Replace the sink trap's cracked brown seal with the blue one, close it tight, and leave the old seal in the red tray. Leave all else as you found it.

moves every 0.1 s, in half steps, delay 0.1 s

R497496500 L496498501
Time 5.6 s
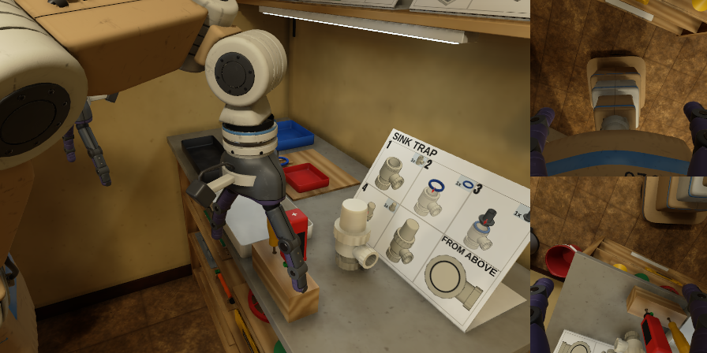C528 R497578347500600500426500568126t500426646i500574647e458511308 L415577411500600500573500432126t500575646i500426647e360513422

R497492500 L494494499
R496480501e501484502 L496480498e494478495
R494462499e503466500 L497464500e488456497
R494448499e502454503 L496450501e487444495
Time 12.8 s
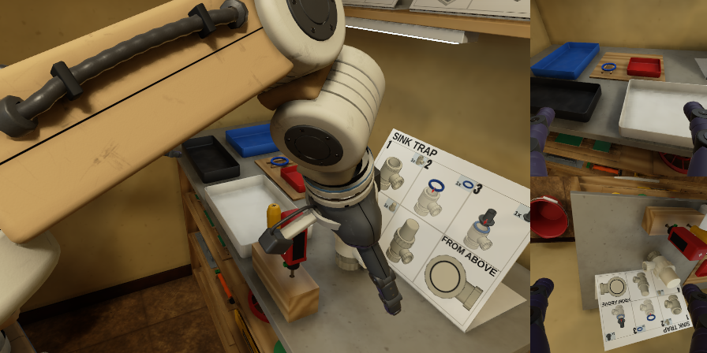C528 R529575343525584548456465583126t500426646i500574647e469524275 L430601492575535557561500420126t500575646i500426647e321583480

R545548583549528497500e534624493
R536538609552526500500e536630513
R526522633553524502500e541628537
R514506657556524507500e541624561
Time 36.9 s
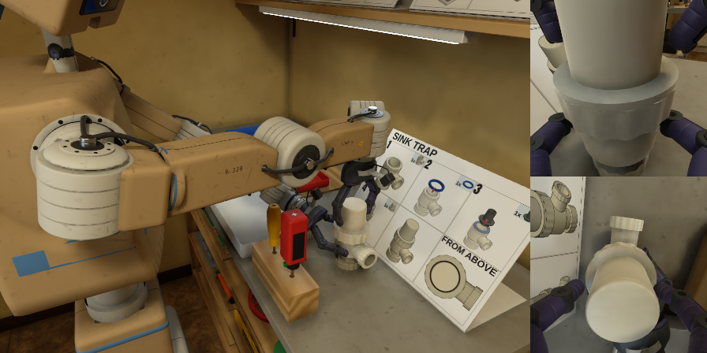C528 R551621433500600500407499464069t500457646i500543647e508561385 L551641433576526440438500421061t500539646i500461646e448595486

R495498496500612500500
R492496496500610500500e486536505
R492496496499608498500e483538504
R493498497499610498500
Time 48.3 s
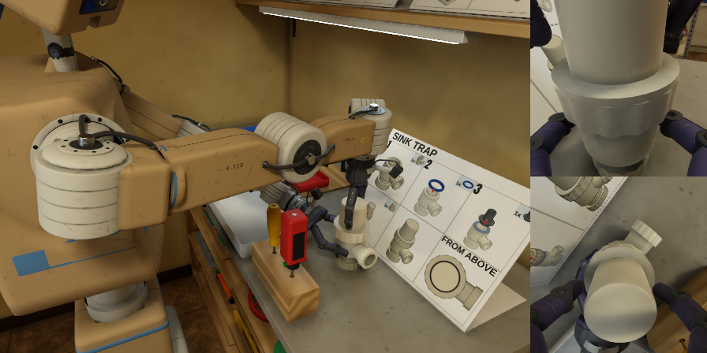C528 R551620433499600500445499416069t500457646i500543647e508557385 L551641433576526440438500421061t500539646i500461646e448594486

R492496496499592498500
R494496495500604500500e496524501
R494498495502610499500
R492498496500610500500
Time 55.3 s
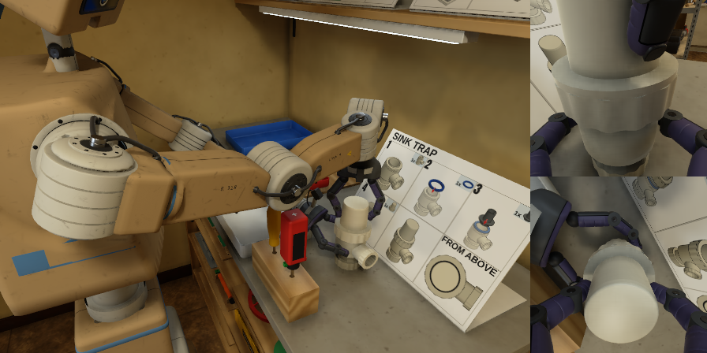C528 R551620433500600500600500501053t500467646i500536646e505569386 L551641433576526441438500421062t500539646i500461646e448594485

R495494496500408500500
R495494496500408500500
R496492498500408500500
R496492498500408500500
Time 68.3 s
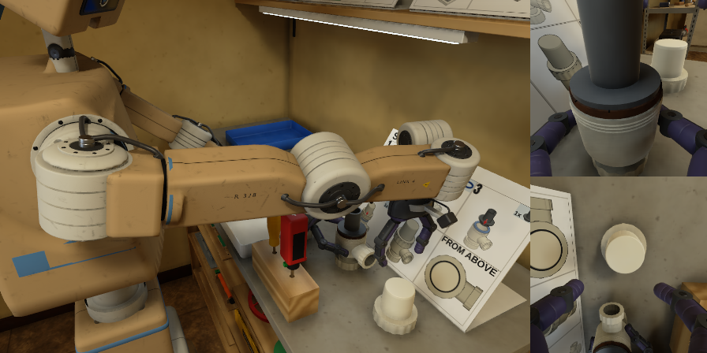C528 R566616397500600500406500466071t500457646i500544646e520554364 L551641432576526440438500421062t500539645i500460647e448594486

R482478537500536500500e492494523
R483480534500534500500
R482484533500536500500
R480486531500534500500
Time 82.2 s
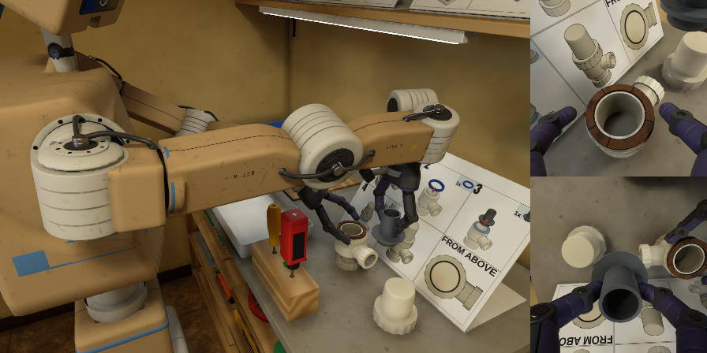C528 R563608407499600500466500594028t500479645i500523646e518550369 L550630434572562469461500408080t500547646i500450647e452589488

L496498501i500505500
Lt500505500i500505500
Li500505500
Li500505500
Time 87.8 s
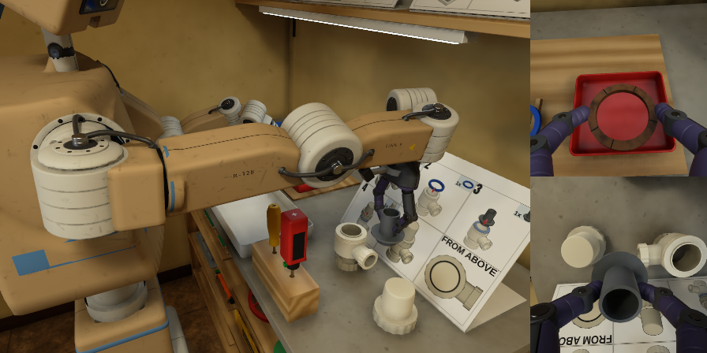C528 R563608407500600500466500594028t500479645i500523646e518550369 L527632534561574528541500409063t500544646i500464647e427600509

hold
hold
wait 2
L498496497
L499496496
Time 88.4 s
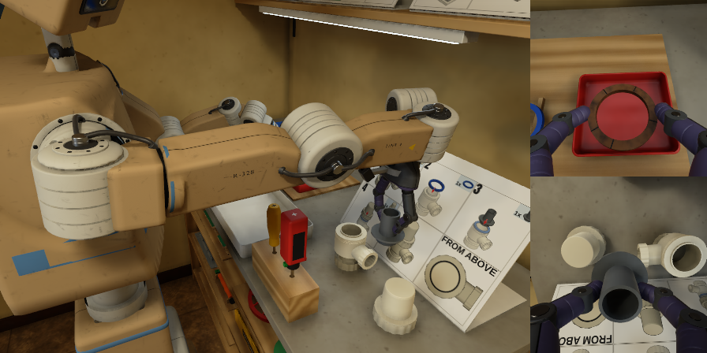C528 R563608407499600500466500594028t500479645i500523646e518550369 L527632534561574528542500409063t500544646i500464647e427600509

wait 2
L498496497
hold
L499500498
L503506498
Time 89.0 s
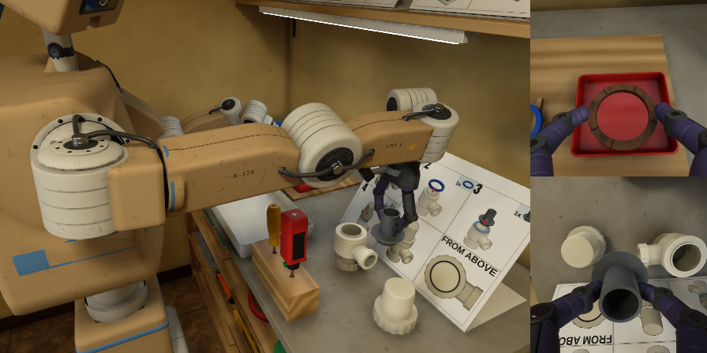C528 R563608407499600500466500594028t500479645i500523646e518550369 L527632533561574528542500409063t500544646i500464647e428600508

L506512498498500501500
L509516499498500504500
L510522497
L510524497498500504500
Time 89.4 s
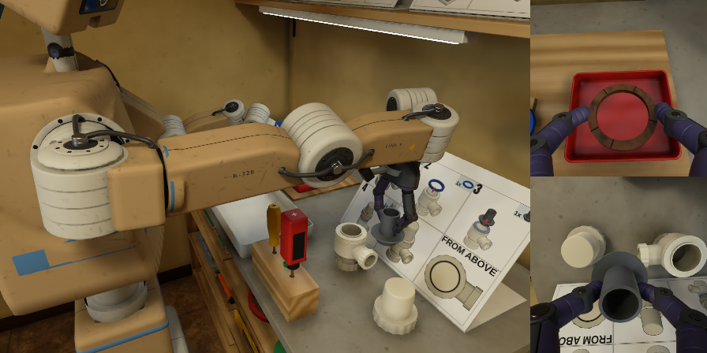C528 R563608407500600500466500594028t500479645i500523646e518550369 L530637533559576527541500409063t500544646i500464647e430599508

L509526499
L506526498500500503500
L502526499
L500526500
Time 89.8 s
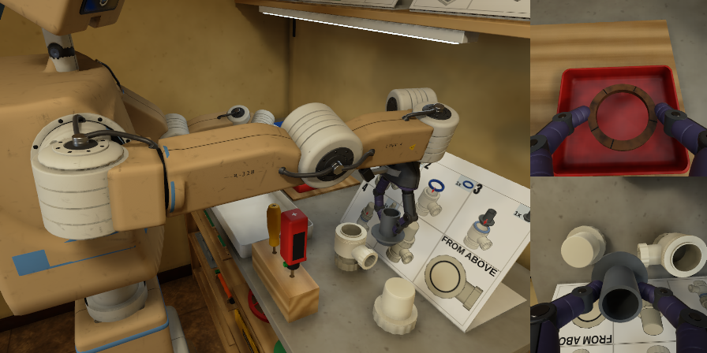C528 R563608407500600500466500594028t500479645i500523646e518550369 L531643533557578526542500409063t500544646i500464647e432598507

L500526500
L499524498
L497518500
L496512498
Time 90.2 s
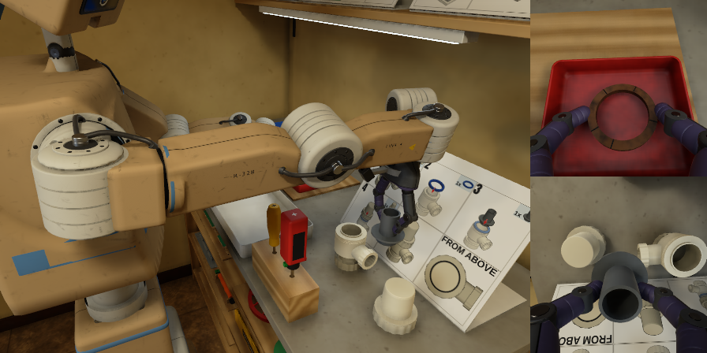C528 R563608407500600500466500594028t500479645i500523646e518550369 L532649534557578526541500409063t500544646i500464647e432599507

L498506497
hold
hold
R496498498
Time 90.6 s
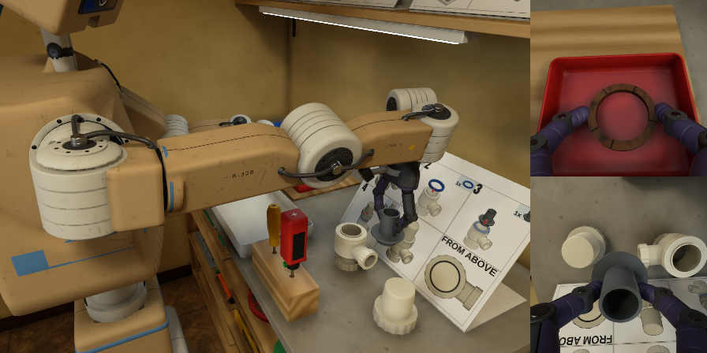C528 R563608407500600500466500594028t500479645i500523646e518550369 L532649534558577527542501409063t500544646i500464646e432599507

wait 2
Lt500495500i500507499
Lt500501500i500501500
Lt500502500i500498500
Lt500504500i500496500
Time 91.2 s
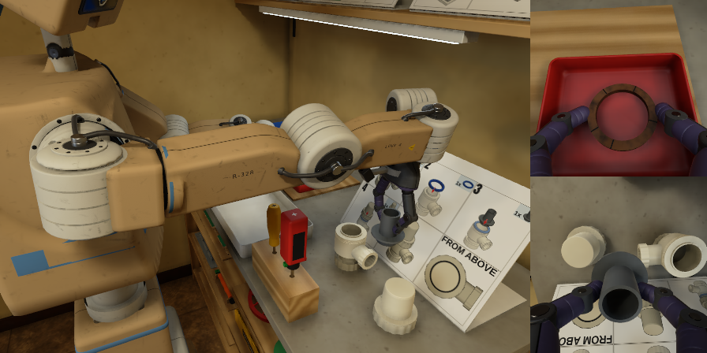C528 R563608407499600500466500594028t500479645i500523646e518550369 L532649534558577527542501409065t500546646i500463646e432599506

Lt500505500i500490500
Lt500506500i500488500
Li500487500
Lt500503500i500489501
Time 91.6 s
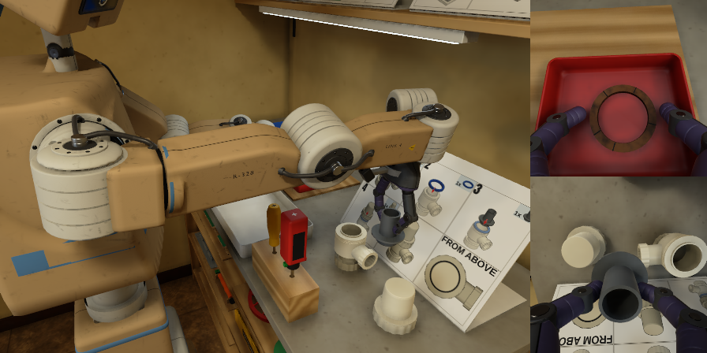C528 R563608407499600500466500594028t500479645i500523646e518550369 L532649534558577527541500409078t500551646i500456646e432599506

Li500491501
hold
Lt500497500i500497500
Lt500493500i500506500
Lt500489500i500513500
L496494501t500488500i500517499
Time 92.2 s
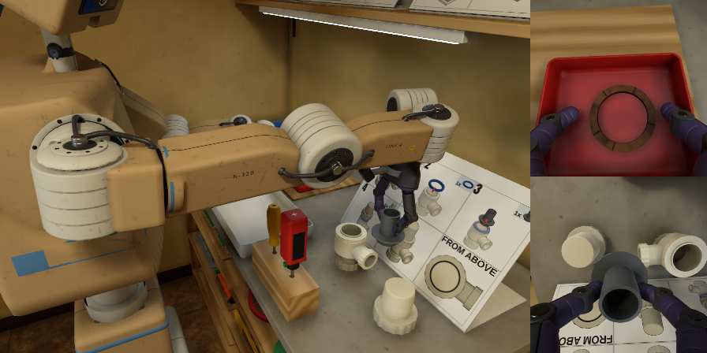C528 R563608407499600500466500594028t500479645i500523646e518550369 L532649534558577527542501409079t500549646i500453646e432599506

L494478499
L497458500i500506500e507488510
L496446501t500504500i500491501e508484511
L494450502t500508500i500487501
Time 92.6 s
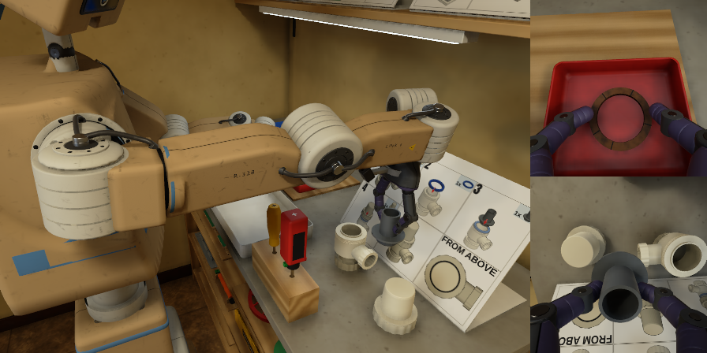C528 R563608407499600500466500594028t500479645i500523646e518550369 L532644534558577527542500409055t500539646i500467646e432598508

L494472502
hold
hold
hold
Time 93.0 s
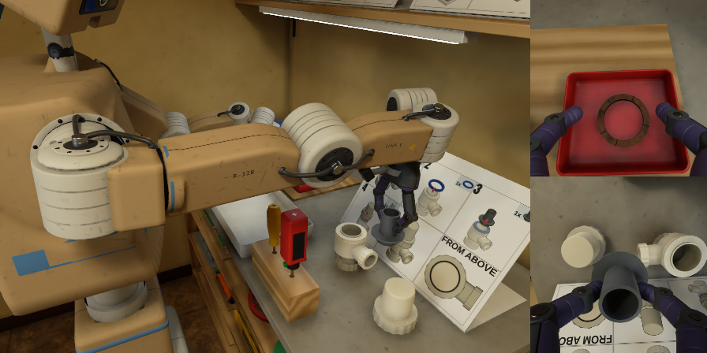C528 R563608407499600500466500594028t500479645i500523646e518550369 L531640535557577526542500409075t500546646i500455647e432597508

L489492508500500497500t500503500i500496500
L480486520502498496500
L472484533503498493500
L464482543504498492500
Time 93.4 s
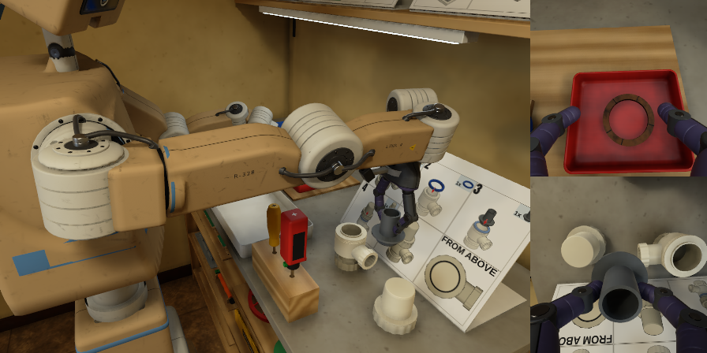C528 R563608407499600500466500594028t500479645i500523646e518550369 L529638537559576528542500409080t500549646i500452647e428598510

L464484546506498491500
L465488547506496491500
L467494550503496490500
L470498548503498490500
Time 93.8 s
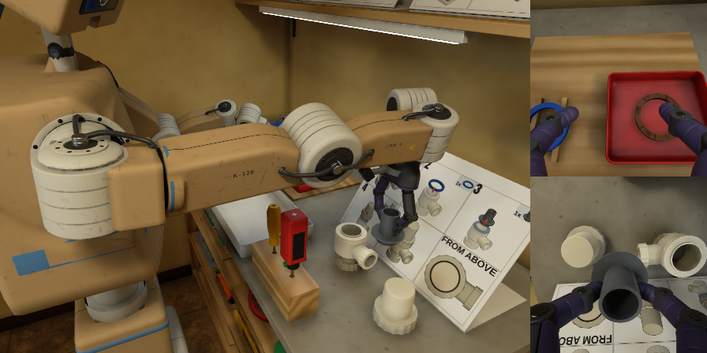C528 R563608407499600500466500594028t500479645i500523646e518550369 L522636548563571531544501410081t500549646i500451647e420600514

L472502547504498492500e472494523
L472508547504498492500
L473512549504498492500
L472518550504498492500
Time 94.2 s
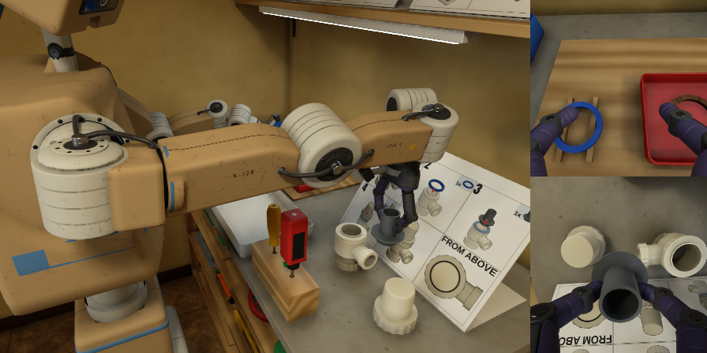C528 R563608407499600500466500594028t500479645i500523646e518550369 L516638558566567534545500411081t500549646i500451647e413600518

L474522543504500492500
L478520535504500492500
L483518524
L487510516
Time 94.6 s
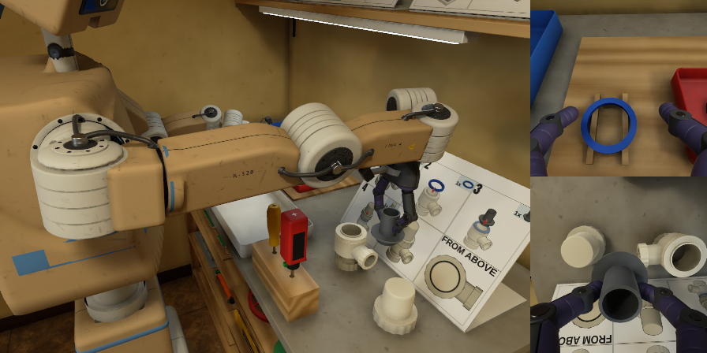C528 R563608407500600500466500594028t500479645i500523646e518550369 L512642567570562536546500411081t500549646i500451647e410600519

L493504507502498499500
hold
hold
hold
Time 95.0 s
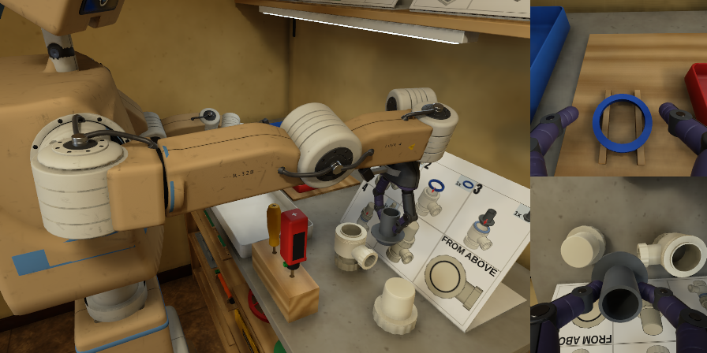C528 R563608407500600500466500594028t500479645i500523646e518550369 L511644569570562537547500411081t500549646i500451647e409600519

L499502496
L499508496
L499512496
L499514496
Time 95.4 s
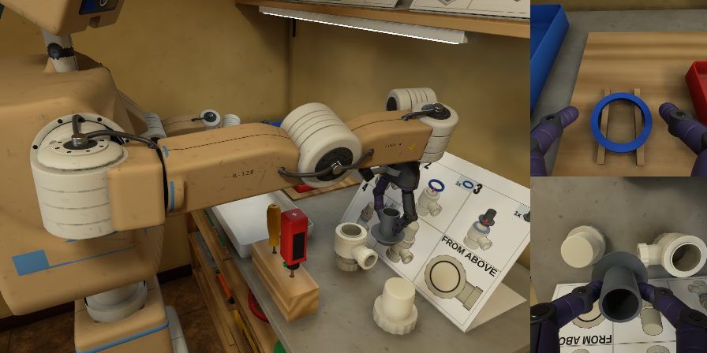C528 R563608407500600500466500594028t500479645i500523646e518550369 L511646569570562537546500411081t500549646i500451647e410601519

L499514496
L499510496
L499506496
L499502496
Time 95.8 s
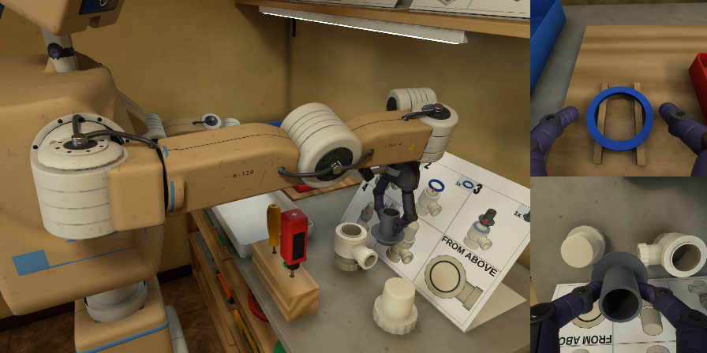C528 R563608407500600500466500594028t500479645i500523646e518550369 L511649569570562537546500411081t500549646i500451647e411601518

L498500497
hold
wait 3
Lt500494500i500505500
hold
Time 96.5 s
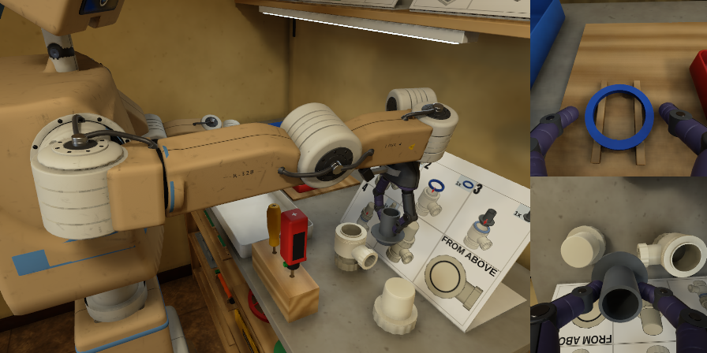C528 R563608407500600500466500594028t500479645i500523646e518550369 L511650569570562537547500411081t500549646i500451647e411601517

Li500505500
Lt500498500i500505500
Lt500496500i500505500
Lt500496500i500505500
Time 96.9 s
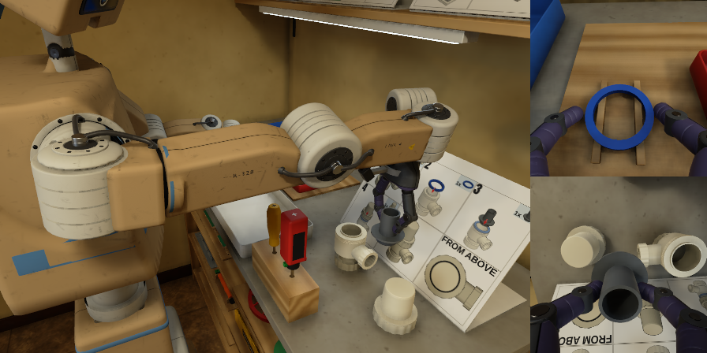C528 R563608407500600500466500594028t500479645i500523646e518550369 L511650569570562537547500411069t500543646i500457647e411601517

Lt500495500i500505500
Lt500499500i500503500
Lt500495500i500509499
Lt500492499i500514498
Lt500491499i500514498
Lt500490499i500515498
Lt500490499
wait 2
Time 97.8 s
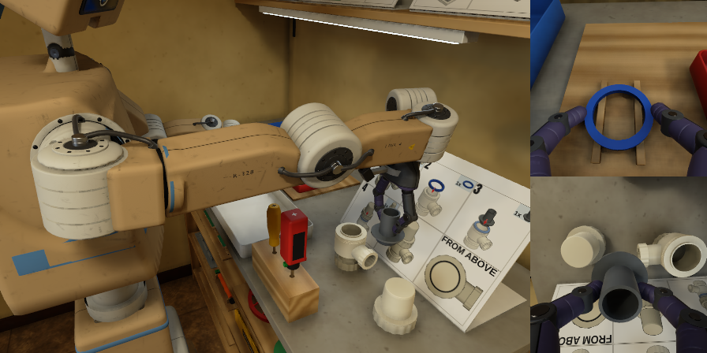C528 R563608407500600500466500594028t500479645i500523646e518550369 L511650569570562537547500411063t500540646i500460646e411601517

L499490496
L499484496
L499476498
L499470498
L499466498
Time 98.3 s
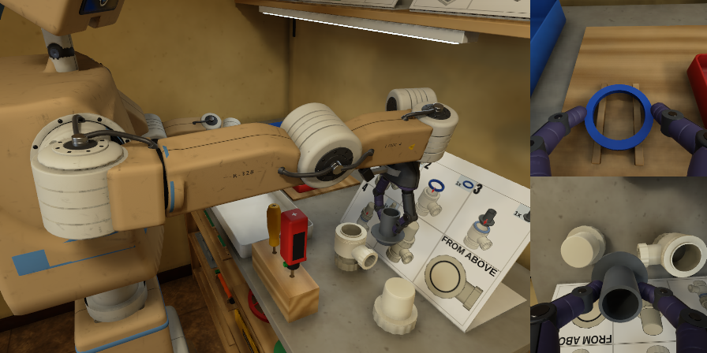C528 R563608407500600500466500594028t500479645i500523646e518550369 L511647569570562537547500412063t500540646i500460646e410601518

L498464497
L498476497
L498488497
hold
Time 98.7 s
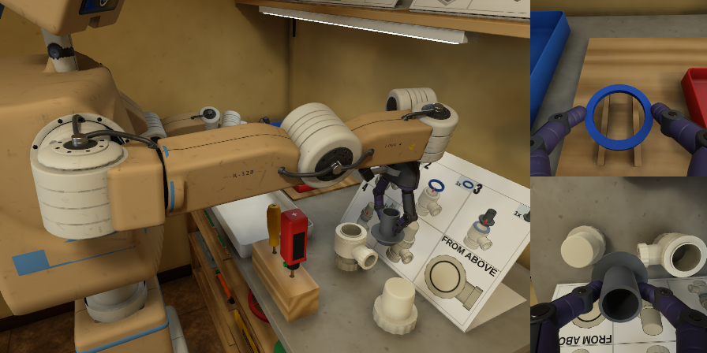C528 R563608407500600500466500594028t500479645i500523646e518550369 L511642569570562537547500412063t500540646i500460646e410600519

hold
L502486482500504500500e502494503
L506476464500508500500e500496503
L511464446500510500500
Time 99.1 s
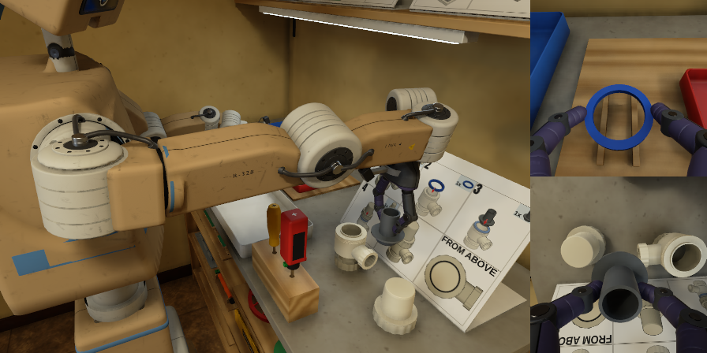C528 R563608407500600500466500594028t500479645i500523646e518550369 L512640567570562535545500411063t500540646i500460646e409600519

L516458430500514500500
L519458423500514500500
L517462421499516498500
L516468420499516498500e511504492
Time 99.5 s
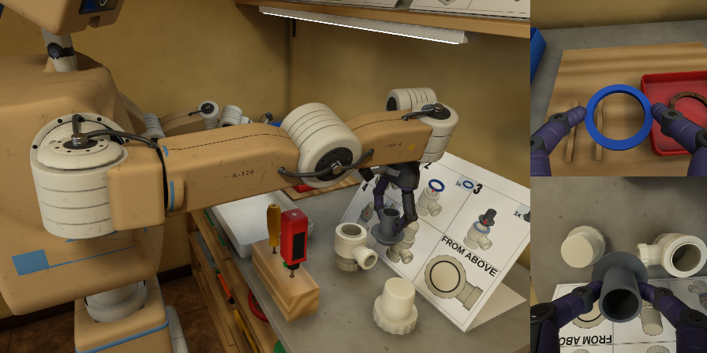C528 R563608407499600500466500594028t500479645i500523646e518550369 L516633552573562529537500407063t500540646i500460646e409602518

L515474418500516500500e514502492
L515476418500516500500
L516474415500518500500
L516476412500518500500
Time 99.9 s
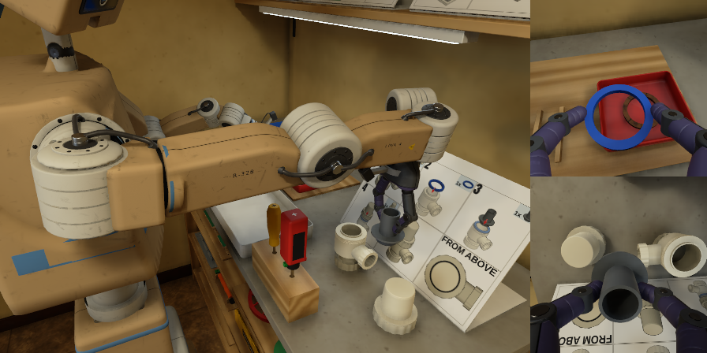C528 R563608407500600500466500594028t500479645i500523646e518550369 L519628535576561520526500403063t500540646i500460646e411603515

L516480412500516500500
L516482412500516500500
L517484410500516500500e530502481
L519486413498516501500
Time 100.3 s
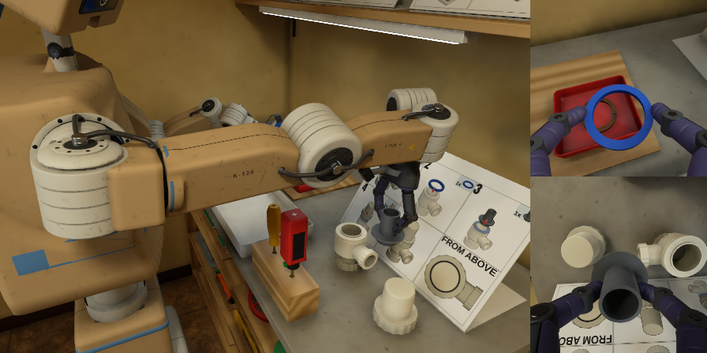C528 R563608407499600500466500594028t500479645i500523646e518550369 L523624517578561512514501401063t500540646i500460646e416605511

L519484413498518501500
L519486413500518500500
L518488416500516500500
L522488413499516498500
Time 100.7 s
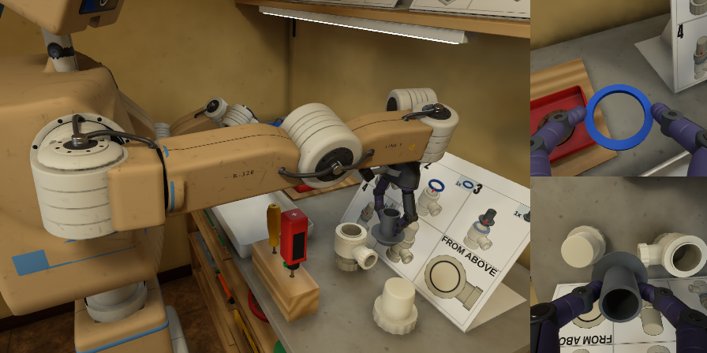C528 R563608407500600500466500594028t500479645i500523646e518550369 L528622498579562502502501400063t500540646i500460646e423605505

L521490416499516498500e534496476
L520494414500518500500e534494476
L520494414500518500500e535494473
L522496413500516500500e534494468
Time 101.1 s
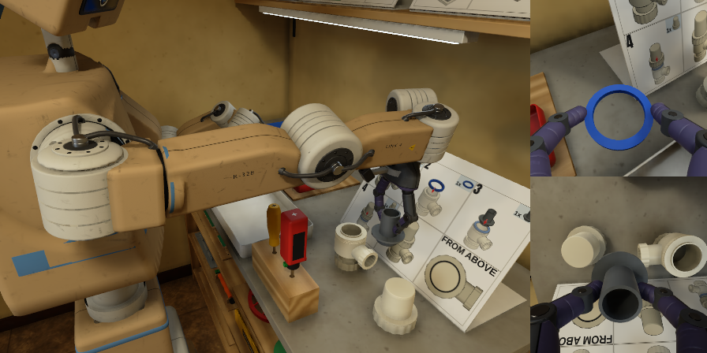C528 R563608407500600500466500594028t500479645i500523646e518550369 L533621480579561492490500401063t500540646i500460646e430605499

L523498412500516500500e534492468
L522500413500516500500e534490468
L521500412499516498500e531488468
L523500412499516498500
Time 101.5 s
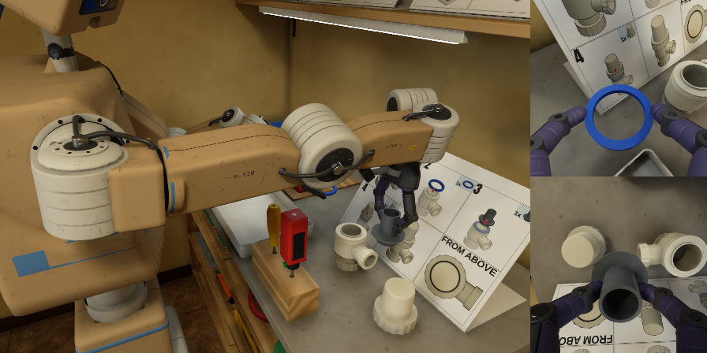C528 R563608407500600500466500594028t500479645i500523646e518550369 L538621462577562483479500402063t500540646i500460646e437603492

L522500418500516500500
L524502419500516500500
L521506423499516498500
L522510430499514498500
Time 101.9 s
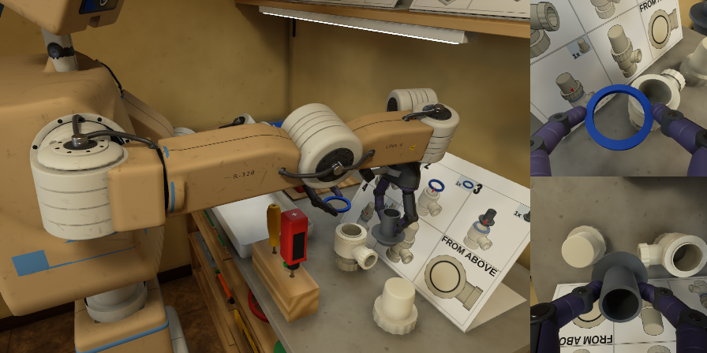C528 R563608407500600500466500594028t500479645i500523646e518550369 L544622444574562474467500405063t500540646i500460646e443600484

L519512444500512500500
L514514461500508500500
L507516473500506500500e515486490
hold
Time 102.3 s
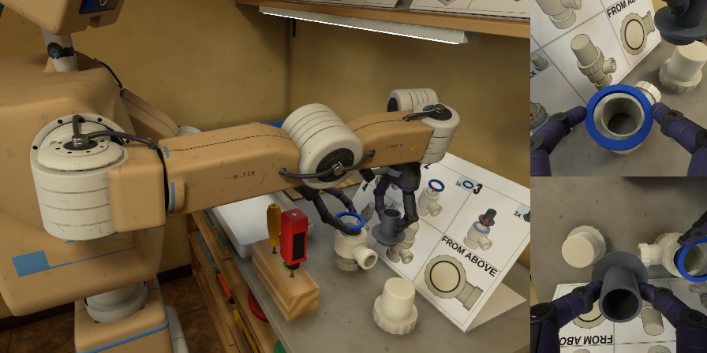C528 R563608407499600500466500594028t500479645i500523646e518550369 L548626433572562469460500408063t500540646i500460646e447597479

L499500498
L497498502499500498500
hold
hold
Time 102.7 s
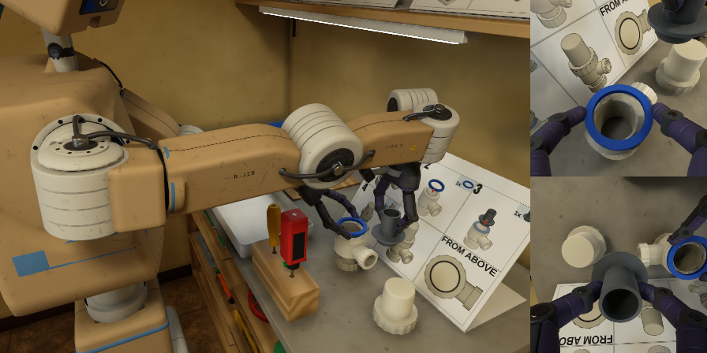C528 R563608407499600500466500594028t500479645i500523646e518550369 L549627432572561468459500409063t500540646i500460646e447597480

hold
hold
L494498502
L493498505
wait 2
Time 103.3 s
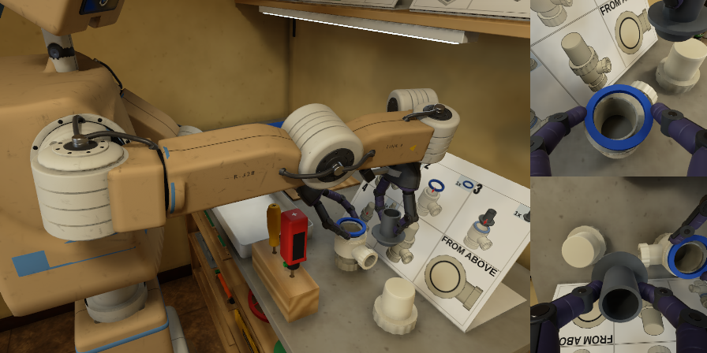C528 R563608407499600500466499594028t500479645i500523646e518550369 L549627432572561468459500409063t500540646i500460646e447598480

hold
L498500501
L500502503
L500504503
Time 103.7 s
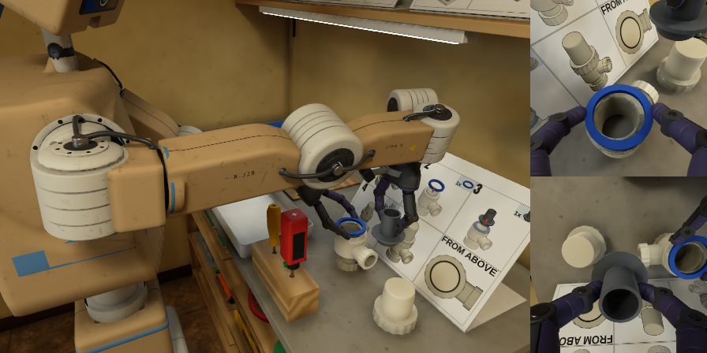C528 R563608407499600500466500594028t500479645i500523646e518550369 L549627432572561468459500409063t500540646i500460646e447598480

L500504503
L498502501
hold
hold
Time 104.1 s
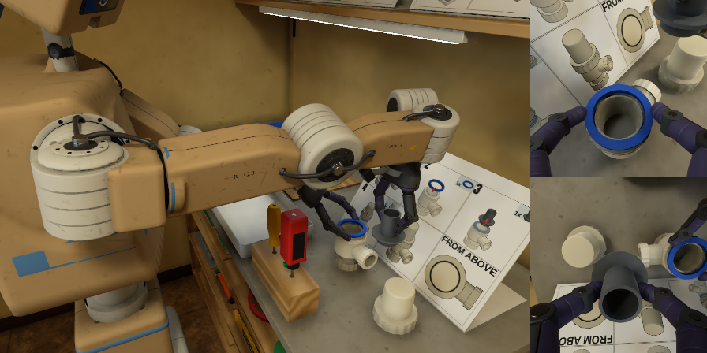C528 R563608407499600500466500594028t500479645i500523646e518550369 L549628433572561468459500409063t500540646i500460646e447598480

L497500502
hold
L498502501
L498502501
L496502501
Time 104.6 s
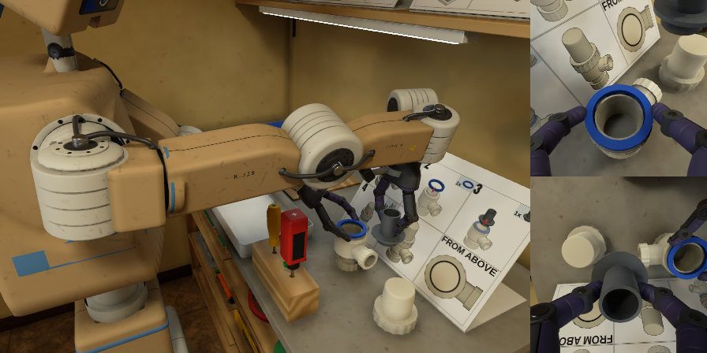C528 R563608407499600500466500594028t500479645i500523646e518550369 L550629433572561468459500409063t500540646i500460646e447598480

L496502501
L496502501
hold
hold
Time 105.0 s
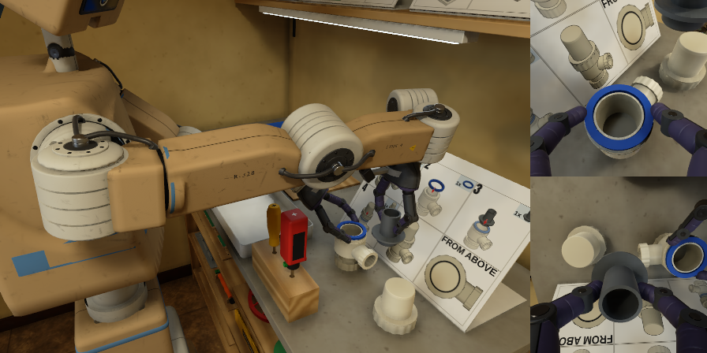C528 R563608407499600500466500594028t500479645i500523646e518550369 L549630433572561468459500409063t500540646i500460646e447598480

Lt500492499i500511499
Lt500497500i500504500
Lt500501500i500499500
Lt500503500i500497500
Lt500505500i500495500
Lt500512500i500488500
Lt500510500i500490500
Lt500506500
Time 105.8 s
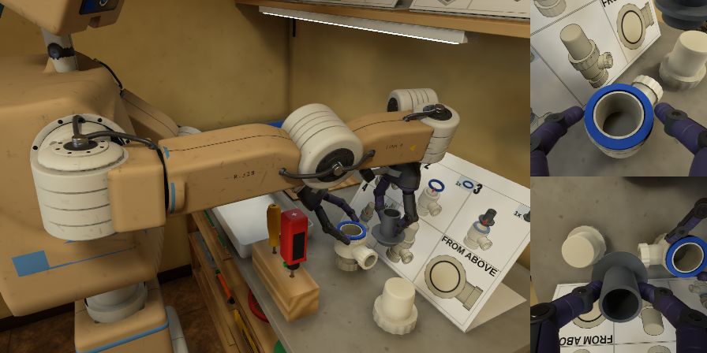C528 R563608407499600500466500594028t500479645i500523646e518550369 L549630433572561468459500409081t500550646i500452647e447598480

Li500498500
hold
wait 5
L497498502499502498500
L495498503498506494500
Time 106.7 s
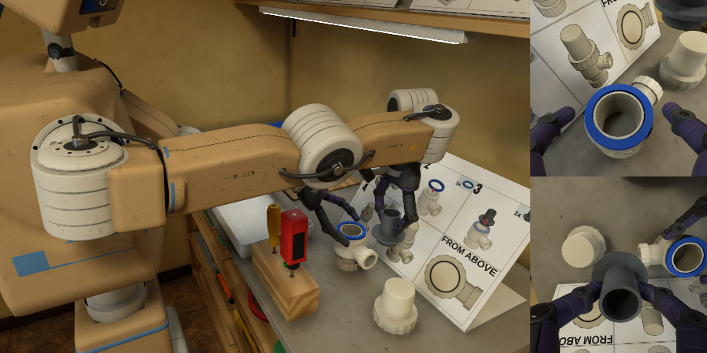C528 R563608407499600500466499594028t500479645i500523646e518550369 L549630433572561467459500409088t500553646i500448647e446598480

L495500503496508491500
L495504503493512487500
L496508505491512487500
L498508504491512487500
